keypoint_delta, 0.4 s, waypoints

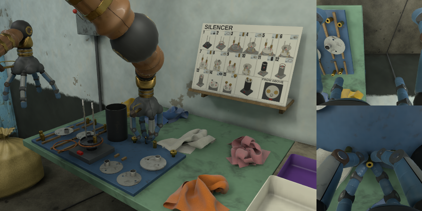R -47 500 1018, 0 100 0, -38 0 93, 15, tips 0 -16 179, 17 0 179, 0 18 179, -18 0 179. L -558 369 1163, 0 100 0, -99 0 -12, 195, tips 0 110 179, 110 0 179, 0 -110 179, -110 0 179. Base. Camera 540, 0 33 94, 100 0 0

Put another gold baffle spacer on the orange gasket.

R500500500494500514506500486t500506498i493500497m500494498r505500498 L500500500 B500500500
